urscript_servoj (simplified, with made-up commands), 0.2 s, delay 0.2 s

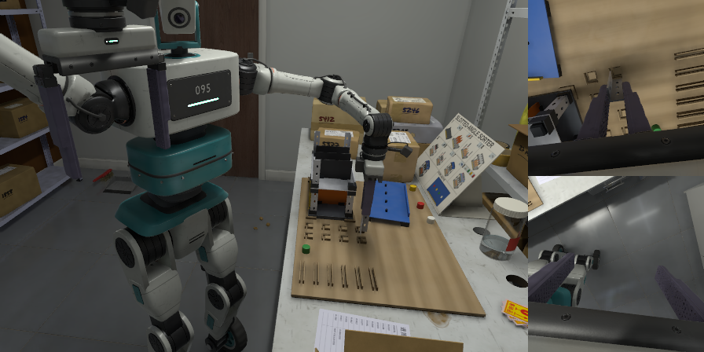R joints -11 130 35 97 -48 101 -152, 371 -348 488, 0 0 -100, 0 -100 0, 128. L joints 71 57 -80 96 79 -85 68, 474 323 131, 1 0 -100, 50 -87 0, 21. Torso joints 401. Base. Camera 833 -583 684, -58 69 -44, 77 64 1
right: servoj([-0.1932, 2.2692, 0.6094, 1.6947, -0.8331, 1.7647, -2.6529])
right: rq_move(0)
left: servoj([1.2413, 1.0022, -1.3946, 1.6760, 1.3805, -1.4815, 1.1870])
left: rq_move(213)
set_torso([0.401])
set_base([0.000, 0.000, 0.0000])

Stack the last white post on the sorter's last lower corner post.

left: servoj([1.3385, 1.0797, -1.3322, 1.7542, 1.4697, -1.6205, 0.6921])
left: rq_move(255)
